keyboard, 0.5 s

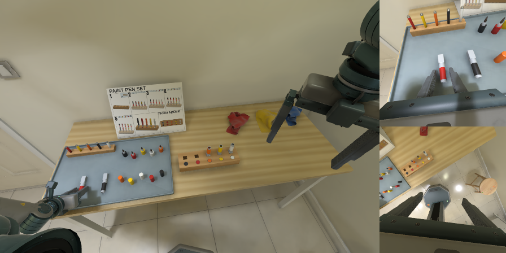R 260 320 218, 0 100 -1, 86 0 -51, 128. L -517 786 299, -10 77 63, 99 0 16, 42. Base. Camera 809, 0 75 67, 100 0 0

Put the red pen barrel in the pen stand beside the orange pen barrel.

L> d2 r6 l1 x42
